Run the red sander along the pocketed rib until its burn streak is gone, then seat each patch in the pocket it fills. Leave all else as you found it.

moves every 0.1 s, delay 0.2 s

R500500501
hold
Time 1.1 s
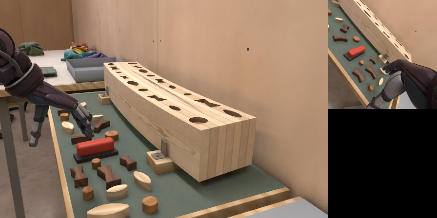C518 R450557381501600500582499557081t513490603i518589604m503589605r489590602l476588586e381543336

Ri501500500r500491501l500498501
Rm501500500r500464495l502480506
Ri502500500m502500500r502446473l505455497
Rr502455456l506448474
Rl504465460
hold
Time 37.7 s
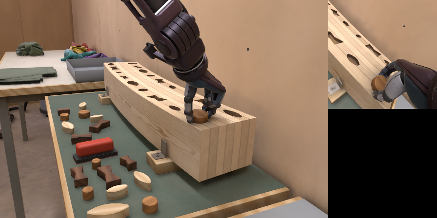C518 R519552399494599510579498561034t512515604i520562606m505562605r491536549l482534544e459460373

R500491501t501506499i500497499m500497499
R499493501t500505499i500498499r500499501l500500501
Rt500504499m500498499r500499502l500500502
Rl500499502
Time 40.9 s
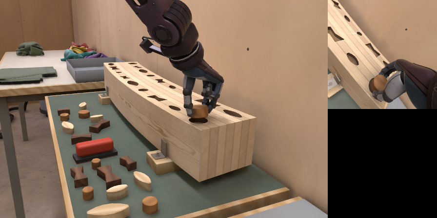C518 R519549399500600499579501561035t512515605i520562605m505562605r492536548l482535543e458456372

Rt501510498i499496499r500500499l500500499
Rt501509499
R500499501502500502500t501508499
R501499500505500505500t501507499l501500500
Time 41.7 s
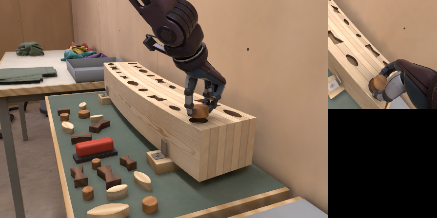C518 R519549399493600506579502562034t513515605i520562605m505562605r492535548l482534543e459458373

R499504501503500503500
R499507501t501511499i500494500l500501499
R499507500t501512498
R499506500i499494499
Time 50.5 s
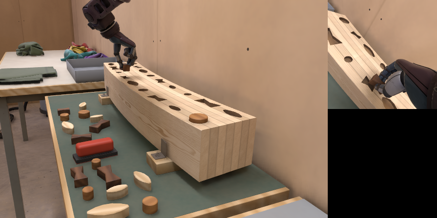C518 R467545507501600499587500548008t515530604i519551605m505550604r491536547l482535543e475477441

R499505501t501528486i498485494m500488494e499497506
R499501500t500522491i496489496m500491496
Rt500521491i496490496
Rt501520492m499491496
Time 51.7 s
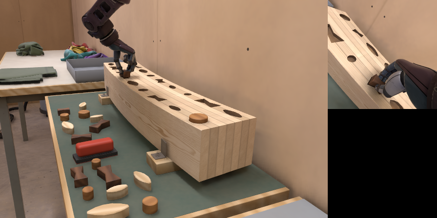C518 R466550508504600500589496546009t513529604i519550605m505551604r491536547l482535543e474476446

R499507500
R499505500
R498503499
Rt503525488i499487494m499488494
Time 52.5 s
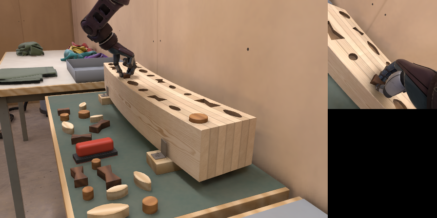C518 R466552508504600500589496546008t513530603i518550605m506551604r491536547l482535543e474476448

R499499500t500497500i500502500m499502500
R499494500t500496500i500504500m500504500
R498486497t500489500i500510500m500511500r500500501l500500501
R498478490t500479500i500520500m500519500r500500503l500500503e506480494
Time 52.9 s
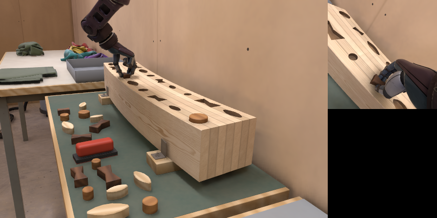C518 R466551508504600500589496546015t513526603i519554605m506554604r491536547l482535543e474475447

R497477478500499500500t500482501i500516500m500515501r500499504l500499503e509474486
R497480463499498500500t500489501r500497504l501498505e511479470
R495488452499497500500r500498505l501498503e510490458
R494495446500497500500i501500500e507496453
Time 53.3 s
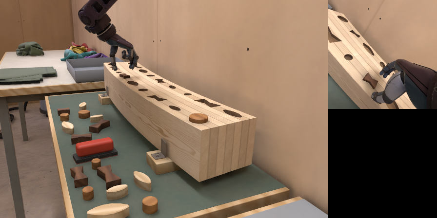C518 R466543500504600500588496547050t513508604i519570605m506571605r492535551l482534546e477467441

R494502445500498501500l500500501e503503448
R496506445499498501500r500500502l500500502
R497510445499497501500e494507438
R496513444500497501500e486511431
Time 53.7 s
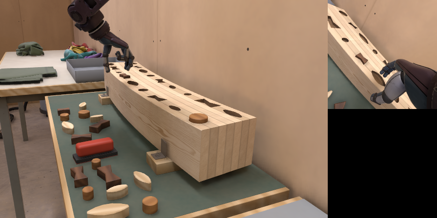C518 R464543474504600500586497551050t513508605i520571605m506571605r492534555l482533549e479467419

R496515444500497501500e479510429
R497516445500497500500e475503434
R497518447500497500500e475496446
R496522447499497501500e476491455
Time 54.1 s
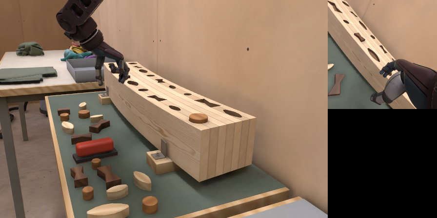C518 R462550451503600500584498555050t513508605i520571605m506571605r492534556l482533550e471471392

R496524449
R497525450500498501500
R497527452500497501500
R495532453500497501500
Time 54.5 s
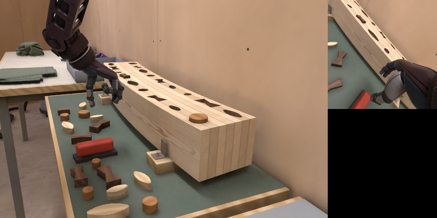C518 R461560429502600500582499558050t513508605i520571605m506571605r492534556l482533550e462467377

R495535460500498500500
R496537470500498500500e502519507
R498533482499498500500
R499527491499499501500
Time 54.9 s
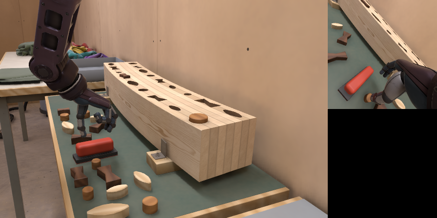C518 R459573415501600500580499561050t513508605i520571605m506571605r492534556l482533550e461471377

R500517497
R500509499500500500500
hold
hold
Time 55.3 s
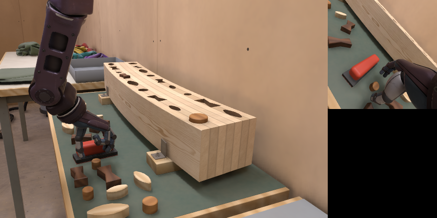C518 R459581412500600500579500561050t513508605i520571605m506571605r492534556l482533550e462477380

hold
R501508501t500511500i500488500m499488500
R502516500i500487500
R501514500t500511500i500488500m500488500
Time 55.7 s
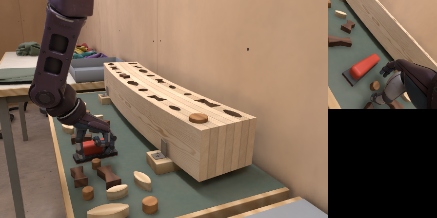C518 R459582412501600500579500561047t513509605i520569605m506569606r492534556l482533550e462478381

R501507501t500511500
R500503501t500504500i500495500m500494500
Rt500505500i500495500m500495500
Rt500502499i499499500m500498499
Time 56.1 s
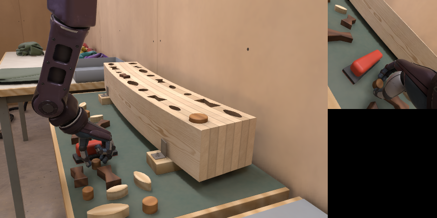C518 R460586412500600500579500561022t513522605i520557605m505557606r492534556l482533550e462482383

R500498501t500509497i499496499m500496498r500500499l500500499
R499494501t501515495i499494498m500494497r500500497l500500498
R499488501t501517494i499491497m499491497l501500498
R500479501t501515495i499491497l501500498
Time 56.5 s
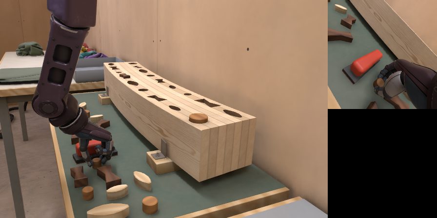C518 R460586412500600500579500561016t513526604i520555605m505554605r492534555l482533549e462481382

R500473501r500500498l501501498
R500480501m500493497r500500498
R499492500r500500498l500500498
Rr500500498l500500498
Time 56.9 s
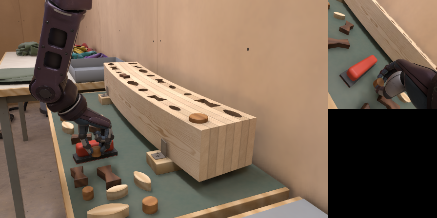C518 R460577412501600500579500561014t513526604i520554605m504552605r492534552l483534547e461473378

hold
R500498502r500500498l500500498
R499489507
R498479514
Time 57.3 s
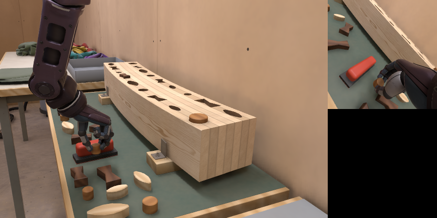C518 R460576412500600500579500561014t513526604i520554605m505552605r492534549l482534545e461473377

R498473525i498491497r500501499l500501499
R499471536
R499472544
R498475548
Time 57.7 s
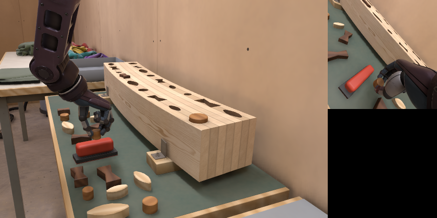C518 R459566421501600500579500561014t513526604i520554605m505552605r492534548l482534544e460468375

R498478550r500501499l500501499
R498479552
R498480554
R499481554
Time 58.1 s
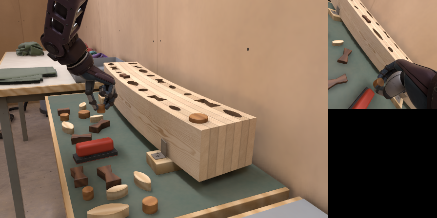C518 R459555444500600500579500561014t513526604i520554605m505552605r492535547l482535543e464471381

R499482554
R498483553
R497485553e514514546
R498486553e512511549
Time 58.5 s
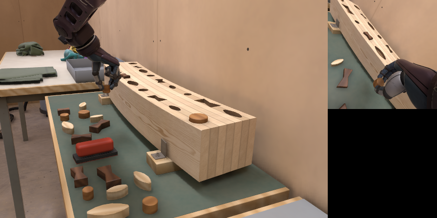C518 R459548466500600500579500561014t513526604i520554605m505552605r492535547l482535543e470478395

R497488554e509510551
R497489555e506507552
R497491554e505499554
R497492554e503493555
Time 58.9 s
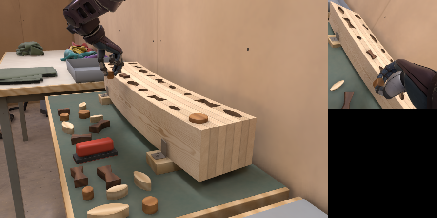C518 R459544486500600499579500561014t513526604i520554605m505552605r492535547l482535543e475483417

R498492555e500486557
R498492557e497478559
R498497557e492475559
R498503554e487479554
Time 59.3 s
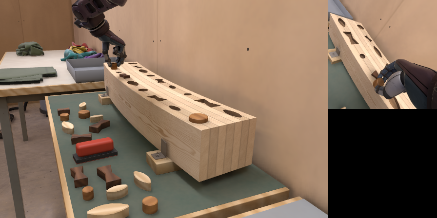C518 R458541509500600499579500561014t513526604i520554605m505552605r492535547l482535543e475477441

R499508547e484489545
R499511537e484503532
R499513523
R499514511
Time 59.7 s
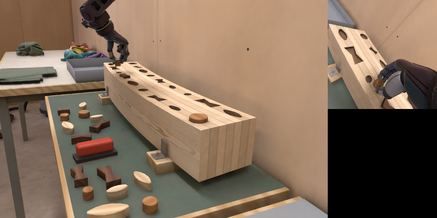C518 R459544529500600499579500561014t513526604i520554605m505552604r492535547l482535543e469472460

R498511502
R498506499
hold
Rt500514495r499501499
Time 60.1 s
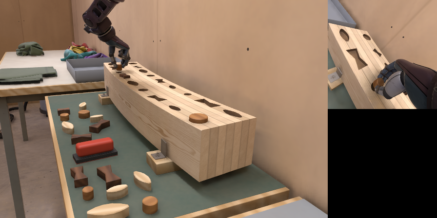C518 R459549531500600500579500561014t513526604i520554605m505552604r492535547l482535543e467476463

hold
hold
hold
R498499500
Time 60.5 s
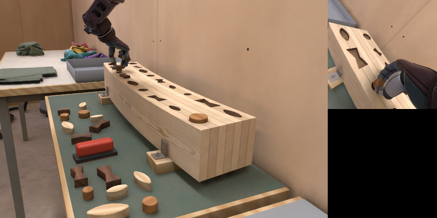C518 R459549531500600500579500561014t512526604i520554605m505552604r491536547l481535542e467476463

R497499499
hold
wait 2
R498502499502500499500
R498504498504500499500
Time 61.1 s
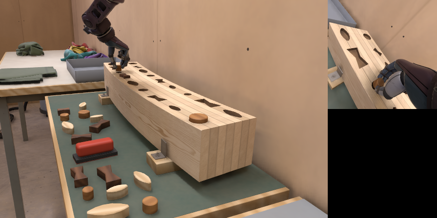C518 R458549531500600500579500561014t512526604i520554605m505552604r491536547l481535542e467476462

R498505498
R499505500
R499507500
R498507500
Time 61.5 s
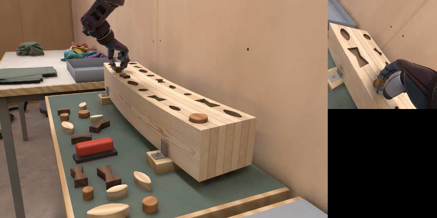C518 R458551531501600503579497561014t512526603i520554605m505552604r491536547l481535542e467478461

R498504500
hold
R498502500t502513496i498490497
hold
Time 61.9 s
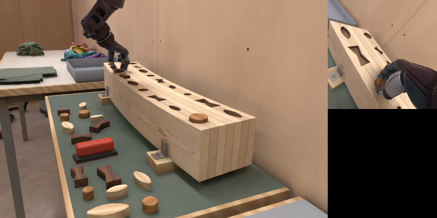C518 R458552531501600503579497561014t512526603i520554605m505552605r491536547l481535542e467479461

Rt501510498i499493498m500495498
Rt500503499i500497499m500498499
R498500500t500499500i500501500m500501500
R498496499t500497500i500503500m500503500
R498490498t500495500i500505500m500505500
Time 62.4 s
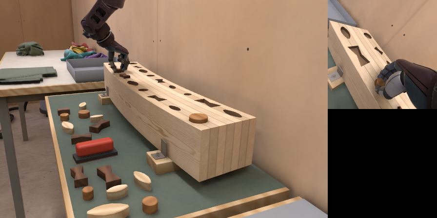C518 R458552531501600503579497561015t511526603i520554605m504553605r491536547l481535542e467479461

R496480496500499500500t501481501i500518500m500519500r500499503l500499503e506486497
R490474492500497500500t501480501i500519500m500520500e508482495
R477478483500494500500i500514500m501515500r500498506l500499504e507487493
R465488474499491499500r500499503l501498503e505489495
